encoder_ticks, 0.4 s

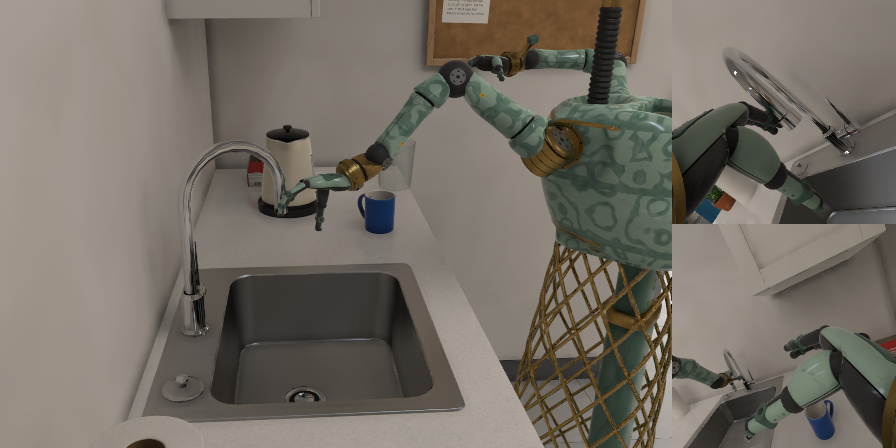R joints 144 60 46 104 16 -41 -10, 374 -75 1306, -35 90 -26, 90 40 18, 81, tips 13 -10 103, 18 89 104, 3 90 105. L joints 134 18 -39 96 51 30 -17, 391 562 1105, 15 50 -85, -25 -81 -53, 81, tips 13 10 103, 17 -89 104, 3 -89 105. Torso joints 779. Camera -435 1396 1566, 61 -70 -37, -75 -66 0
3691,2726,2576,3226,2225,1582,1932,81,13,-10,103,18,89,104,3,90,105,3573,2253,1605,3138,2627,2388,1852,81,13,10,103,17,-89,104,3,-89,105,779

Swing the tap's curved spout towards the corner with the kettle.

3692,2727,2576,3227,2225,1582,1932,81,13,-10,103,18,89,104,3,90,105,3461,2217,1629,2955,2900,2328,1645,81,13,10,103,18,-89,104,3,-89,105,779
